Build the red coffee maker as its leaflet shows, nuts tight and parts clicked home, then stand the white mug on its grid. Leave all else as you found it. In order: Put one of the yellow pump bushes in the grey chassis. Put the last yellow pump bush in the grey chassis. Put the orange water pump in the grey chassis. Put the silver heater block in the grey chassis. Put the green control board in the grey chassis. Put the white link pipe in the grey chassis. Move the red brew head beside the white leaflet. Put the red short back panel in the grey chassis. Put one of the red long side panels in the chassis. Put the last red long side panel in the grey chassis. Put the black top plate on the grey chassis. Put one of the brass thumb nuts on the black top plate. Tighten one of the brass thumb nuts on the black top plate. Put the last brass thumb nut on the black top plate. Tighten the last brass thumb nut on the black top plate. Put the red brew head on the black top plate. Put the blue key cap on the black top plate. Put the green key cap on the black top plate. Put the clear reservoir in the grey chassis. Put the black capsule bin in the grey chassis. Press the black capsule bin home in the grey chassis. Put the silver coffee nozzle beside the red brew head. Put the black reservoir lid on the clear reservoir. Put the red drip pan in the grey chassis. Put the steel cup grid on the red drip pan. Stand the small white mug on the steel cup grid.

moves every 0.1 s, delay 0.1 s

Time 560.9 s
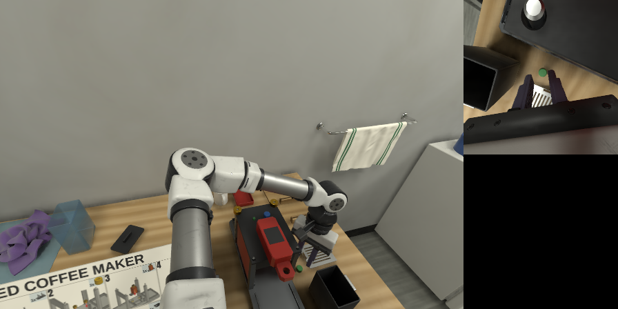C535 R553656333484597481423500564026e478572332

hold
hold
R500506500
R499517500
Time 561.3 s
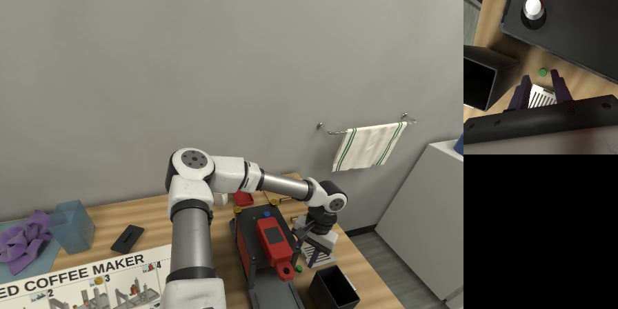C535 R553656334484597481423500564035e478572332

R499524500
R499524500
R500520500
R500517499
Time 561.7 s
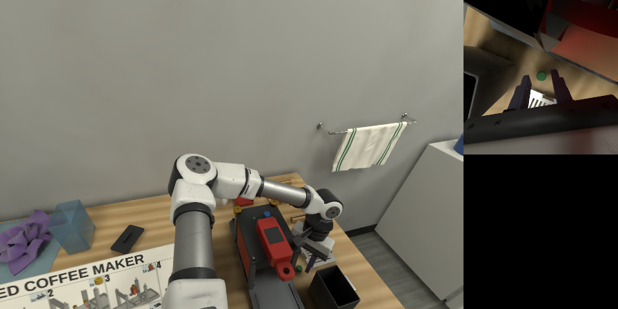C535 R553665334484597481423500564035e479576333

R500512500
R500505500
hold
hold
